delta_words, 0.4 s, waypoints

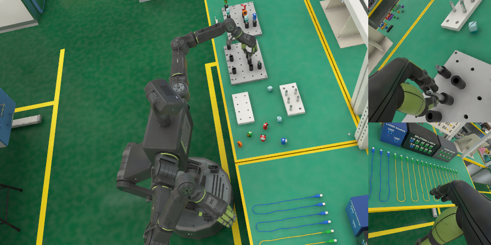R -128 1418 495, 0 100 0, 88 0 -48, 96, tips 15 -12 123, 21 106 124, 4 106 125, -13 107 122, -28 104 102. L 69 1650 1502, 0 100 0, -95 0 30, 5, tips 15 -35 124, 24 -55 126, 6 -56 125, -10 -42 59, -21 -41 54. Camera 1750, -16 83 54, 98 19 0

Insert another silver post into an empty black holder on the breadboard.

R right 1 tipaway 0 L down 3 away 1 tipaway 0 close 5t501496499i499504499m500502499l501500499
